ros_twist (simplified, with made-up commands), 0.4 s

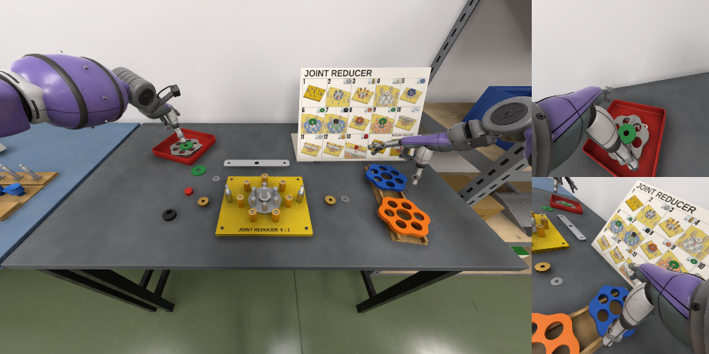R 561 -380 68, -9 16 -98, 89 46 -1, 96, tips 15 -7 124, 27 143 98, 4 133 118, -10 35 63. L 737 298 88, 10 -20 -97, -91 -42 -1, 96, tips 14 7 124, 27 -143 98, 4 -135 117, -10 -35 63. Base. Head 0 45. Camera 182 0 418, 71 0 -71, 0 -100 0

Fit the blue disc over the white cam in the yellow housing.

right_twist: {linear: {x: -0.006, y: -0.002, z: -0.050}, angular: {x: 0.00, y: 0.00, z: -0.02}}
right_gripper: {position: 0.096}
right_thumb: {thumb_x: 0.000, thumb_y: 0.000, thumb_z: 0.000}
right_index: {index_x: 0.000, index_y: 0.000, index_z: 0.000}
right_middle: {middle_x: 0.000, middle_y: 0.000, middle_z: 0.000}
right_ring: {ring_x: 0.000, ring_y: 0.000, ring_z: 0.000}
left_twist: {linear: {x: 0.000, y: 0.000, z: 0.000}, angular: {x: 0.00, y: 0.00, z: 0.00}}
left_gripper: {position: 0.096}
left_thumb: {thumb_x: 0.000, thumb_y: 0.000, thumb_z: 0.000}
left_index: {index_x: 0.000, index_y: 0.000, index_z: 0.000}
left_middle: {middle_x: 0.000, middle_y: 0.000, middle_z: 0.000}
left_ring: {ring_x: 0.000, ring_y: 0.000, ring_z: 0.000}
cmd_vel: {linear: {x: 0.000, y: 0.000}, angular: {z: 0.000}}
head: {pan: 0.00, tilt: 0.00}
